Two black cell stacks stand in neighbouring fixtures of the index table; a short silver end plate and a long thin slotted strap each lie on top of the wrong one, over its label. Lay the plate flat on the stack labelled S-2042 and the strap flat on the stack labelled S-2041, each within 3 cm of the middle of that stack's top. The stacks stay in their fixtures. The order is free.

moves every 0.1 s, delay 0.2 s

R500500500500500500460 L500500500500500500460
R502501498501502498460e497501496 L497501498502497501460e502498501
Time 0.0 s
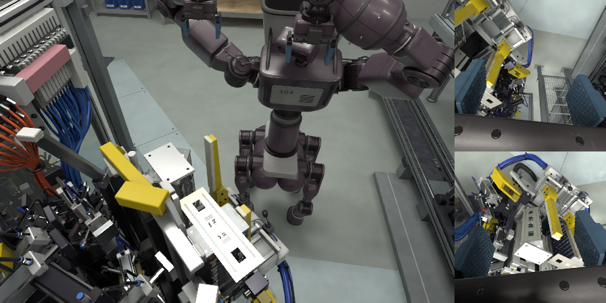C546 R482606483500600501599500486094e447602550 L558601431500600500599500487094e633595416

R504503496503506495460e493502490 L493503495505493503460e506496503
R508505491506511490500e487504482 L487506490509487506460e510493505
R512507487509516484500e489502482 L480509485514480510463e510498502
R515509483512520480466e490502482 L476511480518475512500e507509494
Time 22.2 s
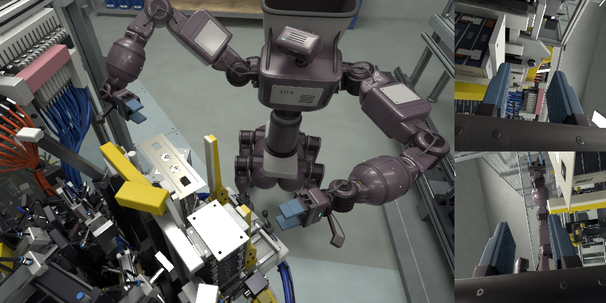C546 R429655439573500432500600501040e438601523 L536659342408500462500400500043e655659401

hold
hold
hold
hold
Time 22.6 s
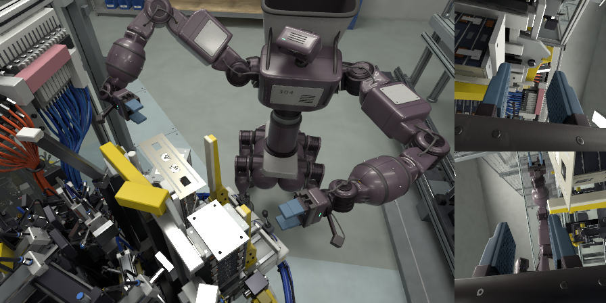C546 R429655439573500432500600501040e438601523 L536659342408500462500400500043e655659401

done
